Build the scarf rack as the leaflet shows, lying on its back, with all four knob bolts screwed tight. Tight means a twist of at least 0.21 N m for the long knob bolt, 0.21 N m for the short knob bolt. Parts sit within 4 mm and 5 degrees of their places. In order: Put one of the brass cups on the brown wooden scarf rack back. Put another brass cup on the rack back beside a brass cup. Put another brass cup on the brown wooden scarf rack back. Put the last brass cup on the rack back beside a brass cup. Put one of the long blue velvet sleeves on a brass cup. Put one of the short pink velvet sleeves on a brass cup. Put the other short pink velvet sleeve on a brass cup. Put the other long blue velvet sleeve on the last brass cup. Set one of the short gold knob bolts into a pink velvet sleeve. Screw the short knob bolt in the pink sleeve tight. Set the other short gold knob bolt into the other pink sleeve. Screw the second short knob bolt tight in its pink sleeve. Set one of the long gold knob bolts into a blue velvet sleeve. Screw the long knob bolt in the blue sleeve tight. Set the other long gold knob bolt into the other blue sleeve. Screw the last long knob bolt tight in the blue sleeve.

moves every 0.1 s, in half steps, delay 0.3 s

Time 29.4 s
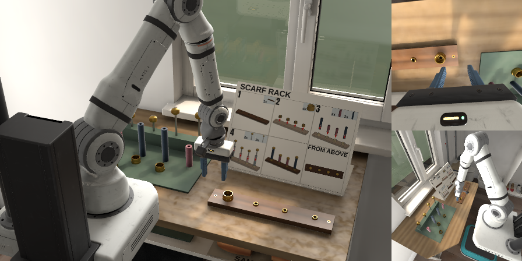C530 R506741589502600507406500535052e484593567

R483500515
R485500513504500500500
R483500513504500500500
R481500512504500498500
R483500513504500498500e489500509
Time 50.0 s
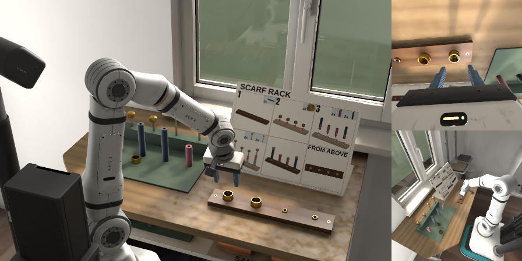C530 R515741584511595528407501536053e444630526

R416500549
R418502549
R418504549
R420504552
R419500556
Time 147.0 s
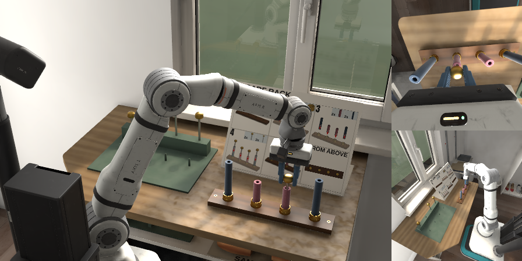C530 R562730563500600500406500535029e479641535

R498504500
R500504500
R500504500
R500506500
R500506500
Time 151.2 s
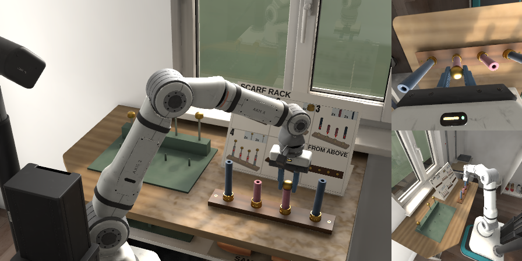C530 R562735563500600500408500538029e481642535

R500498498500532500500
R500498498500532500500
R500498498500532500500
R500498498500530500500
R500498498500530500500
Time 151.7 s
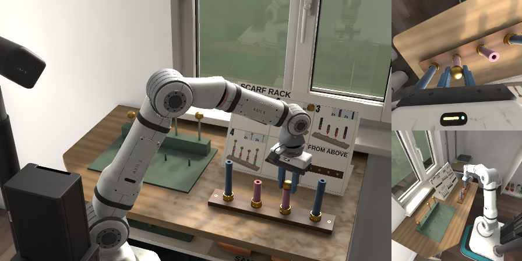C530 R562735563500600500424500565029e481642535

R500498498500532500500
R500498498500532500500
R500498500500532500500
R500498500500532500500
R500498500500532500500
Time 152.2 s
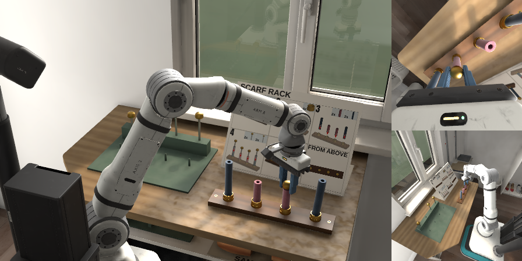C530 R563735563500600500446500584029e481642535

R500498498500530500500
R500498498500530500500
R500498498500532500500
R500498498500526500500
hold
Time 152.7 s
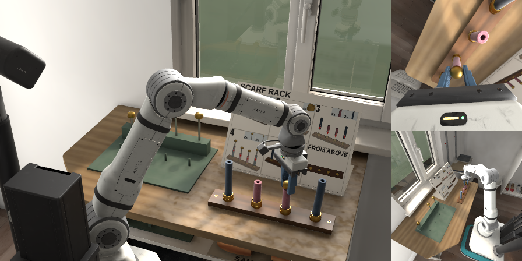C530 R563735563500600500472500596029e481642535

hold
R500498498500504500500
R500498498500528500500
R500498498500554502500
R500498498500568502500
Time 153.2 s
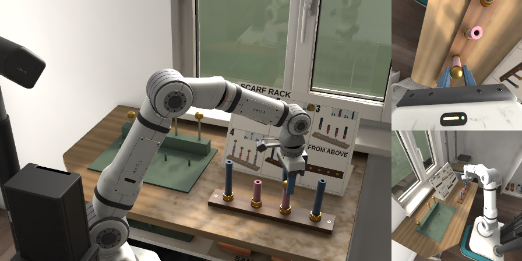C530 R563735563500600500485500599029e481642535

R500498498500572500500
R500498498500574500500
R500498498500574500500
R498498498498572500500
R498498498498572500500
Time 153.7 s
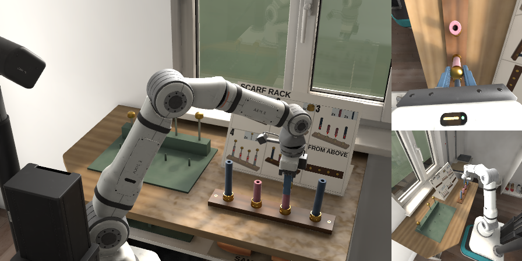C530 R563735563499600500537500593029e481642535

R498498498500572500500
R498500498500572500500
R500500498500572500500
R500500498500572500500
R500500498500572500500
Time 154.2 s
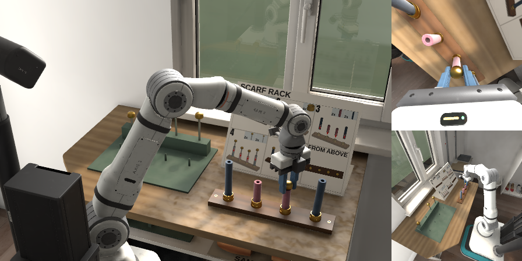C530 R563735562500600501590500543029e481641535

R500498498500572500500
R500498498500572500500
R500498498498574500500
R500498498498574500500
R500498498500568500500
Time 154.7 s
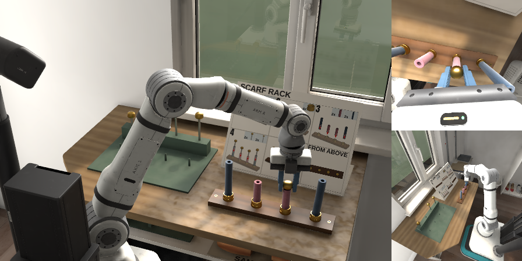C530 R562735562500600501599500484029e481641535

R500498498500544500500
R500498498500518500500
hold
hold
R500500500500500500516
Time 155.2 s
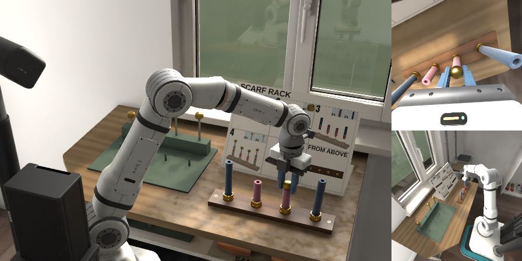C530 R562735562500600500576500435029e480641535

hold
hold
hold
hold
hold
hold
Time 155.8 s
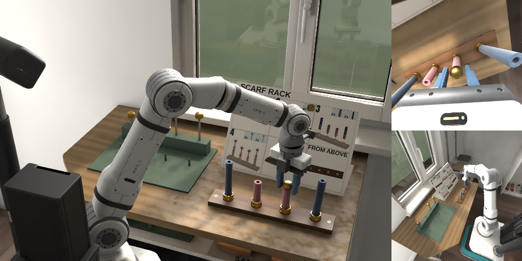C530 R562735562500600500575500434045e480641535

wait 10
R500498500500488500500
R500498500500464500500
R500500500500446500500
R500500500500438500500
R500500500500438500500
R500500500500438500500
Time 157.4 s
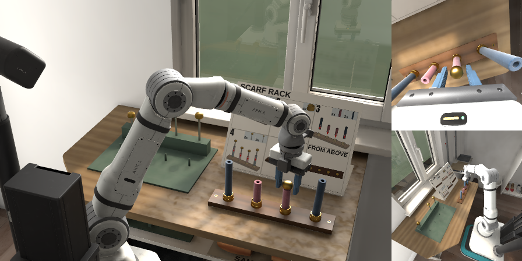C530 R562735562500600500586500448045e480641535

R500500500500438500500
R500500502502438500500
R500500502502438500500
R500500500500438500500
R500500500500440500500
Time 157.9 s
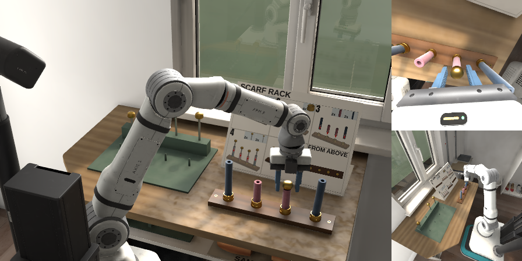C530 R562735562500600500600500499045e480641535

R500498500500440500500
R500498498500438500500
R500500500500438500500
R502500500500438500500
R502500500500438500500
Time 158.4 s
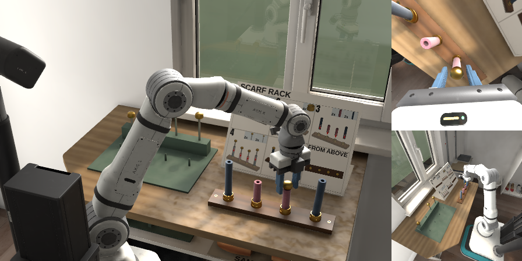C530 R562735563500600501581500558045e481641535

R500500500500438500500
R498500500500438500500
R498500500500438500500
R500498500500438500500
R500498500500438500500
